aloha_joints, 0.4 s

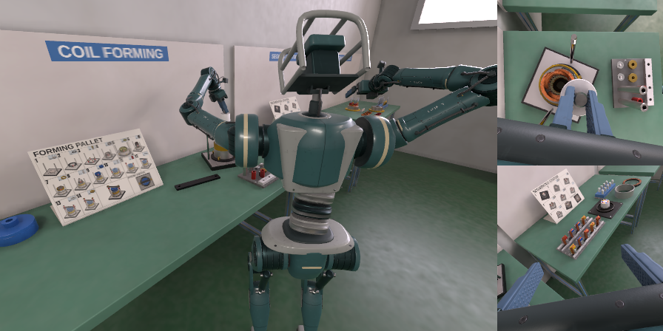R joints 33 137 -4 133 -78 34 48, 403 -320 445, 89 0 -47, 1 -100 0, 110. L joints 98 45 -67 59 -82 98 -39, 593 322 324, 23 -36 -90, -83 -55 1, 17. Torso joints 364. Base. Camera -680 226 599, 90 -3 -43, -2 -100 2
[1.710, 0.789, -1.177, 1.029, -1.438, 1.710, -0.674, 0.16, 0.580, 2.400, -0.066, 2.326, -1.370, 0.602, 0.844, 1.00, 0.364, 0.000, 0.000, 0.000]

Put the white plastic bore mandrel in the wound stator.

[1.745, 0.641, -1.203, 0.695, -1.485, 1.707, -0.864, 0.00, 0.584, 2.399, -0.067, 2.327, -1.369, 0.603, 0.843, 1.00, 0.364, 0.000, 0.000, 0.000]
